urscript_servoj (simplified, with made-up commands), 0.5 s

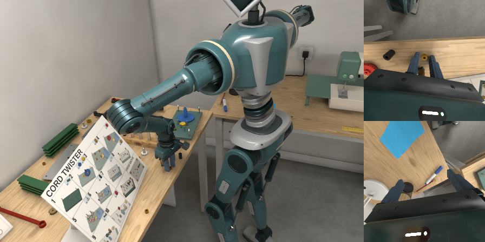R joints 70 88 -96 135 -109 73 -130, 273 -332 149, 0 0 -100, 0 100 0, 110. L joints 58 77 -118 129 39 -54 76, 205 308 15, 0 0 -100, -9 100 0, 25. Torso joints 480. Base. Camera -526 931 869, 60 -58 -55, -73 -68 -7
right: servoj([1.2301, 1.5410, -1.6819, 2.3639, -1.9110, 1.2659, -2.2648])
right: rq_move(0)
left: servoj([1.0125, 1.3422, -2.0524, 2.2537, 0.6856, -0.9480, 1.3342])
left: rq_move(196)
set_torso([0.480])
set_base([0.000, 0.000, 0.0000])

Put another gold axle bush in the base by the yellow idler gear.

left: servoj([1.0080, 1.3374, -2.0527, 2.2477, 0.6814, -0.9440, 1.3377])
left: rq_move(208)
